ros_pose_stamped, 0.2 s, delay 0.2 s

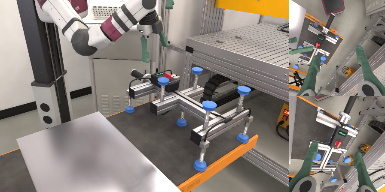R 492 -242 1133, 21 23 -95, 54 78 31, 100. L 525 -56 1278, 0 0 -100, 0 100 0, 100. Camera 570 -1080 1403, -12 87 -48, 99 15 2
right_pose: {position: {x: 0.4918, y: -0.2421, z: 1.1334}, orientation: {x: 0.299, y: 0.941, z: 0.144, w: 0.067}}
right_gripper: {position: 0.1000}
left_pose: {position: {x: 0.5254, y: -0.0555, z: 1.2783}, orientation: {x: -0.001, y: 1.000, z: 0.001, w: 0.000}}
left_gripper: {position: 0.1000}

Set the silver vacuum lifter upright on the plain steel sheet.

right_pose: {position: {x: 0.5384, y: -0.2251, z: 1.0833}, orientation: {x: 0.380, y: 0.920, z: 0.086, w: 0.043}}
left_pose: {position: {x: 0.5248, y: -0.0555, z: 1.2784}, orientation: {x: 0.000, y: 1.000, z: 0.000, w: 0.000}}
